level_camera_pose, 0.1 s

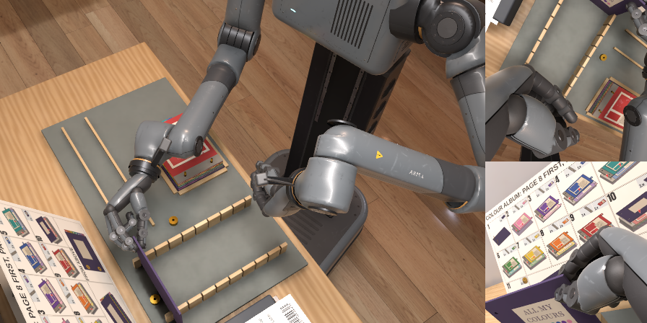R -140 970 456, 37 34 -87, -91 -6 -41, 0, tips 16 40 124, 24 55 125, 6 54 124, -13 41 58. L 86 834 537, -30 36 88, 5 -92 39, 5, tips 17 -36 124, 24 -58 124, 6 -58 124, -14 -58 121. Camera 1091, 5 83 56, 100 -6 0
R465742364537534413409494459000t500500500i500500500m500500500r500500500 L522708384470536588505408539005t500500500i500500500m500500500r500500500

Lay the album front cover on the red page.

R465739364537534413409494459000t506534482i498481491m500485492 L521708384t501499500i500501500
